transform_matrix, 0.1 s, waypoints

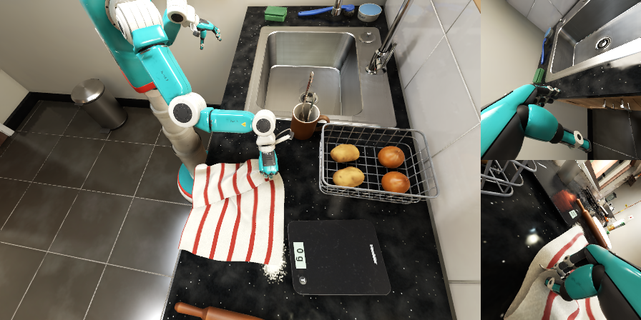R 130 -535 28, 1 -5 -100, -52 -85 4, 1, tips 9 18 82, 13 28 81, 3 28 83, -8 29 80, -18 30 72. L 253 -25 129, 0 0 -100, -100 0 0, 63, tips 10 8 81, 14 -69 82, 3 -70 83, -8 -70 80, -19 -69 68. Camera -58 -731 625, 21 43 -88, 81 -58 -9
right matrix: 0.852 -0.524 0.014 0.130 -0.522 -0.851 -0.051 -0.535 0.039 0.036 -0.999 0.028; gripper: 0.001; thumb: 0.009 0.018 0.082; index: 0.013 0.028 0.081; middle: 0.003 0.028 0.083; ring: -0.008 0.029 0.080; little: -0.018 0.030 0.072
left matrix: 0.000 -1.000 -0.002 0.253 -1.000 0.000 0.002 -0.025 -0.002 0.002 -1.000 0.129; gripper: 0.063; thumb: 0.010 0.008 0.081; index: 0.014 -0.069 0.082; middle: 0.003 -0.070 0.083; ring: -0.008 -0.070 0.080; little: -0.019 -0.069 0.068

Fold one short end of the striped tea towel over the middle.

right matrix: 0.806 -0.559 0.194 0.141 -0.520 -0.826 -0.220 -0.546 0.283 0.076 -0.956 0.051; gripper: 0.000; thumb: 0.010 0.026 0.080; index: 0.013 0.024 0.079; middle: 0.003 0.026 0.081
left matrix: 0.000 -1.000 -0.001 0.253 -1.000 0.000 0.001 -0.024 -0.001 0.001 -1.000 0.129
